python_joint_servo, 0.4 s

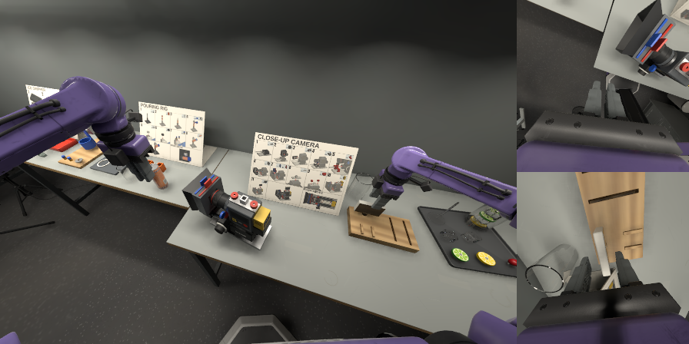R joints 126 69 38 89 -52 -87 -33, 502 -472 987, 0 -1 -100, -94 33 -1, 45. L joints 131 60 66 101 -27 -122 -109, 479 300 1186, 0 0 -100, -18 -98 0, 12. Torso joints 818. Base. Camera 131 -3 1536, 70 -3 -71, -4 -100 0
right.servo_j([2.204, 1.208, 0.666, 1.553, -0.910, -1.518, -0.571])
right.gripper.move(0.045)
left.servo_j([2.283, 1.052, 1.158, 1.771, -0.465, -2.126, -1.911])
left.gripper.move(0.012)
torso.move(0.818)
base.move(0.000, 0.000, 0.000)

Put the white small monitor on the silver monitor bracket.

right.servo_j([2.090, 1.196, 0.689, 1.534, -0.967, -1.407, -0.607])
left.servo_j([2.283, 1.054, 1.158, 1.773, -0.467, -2.125, -1.912])
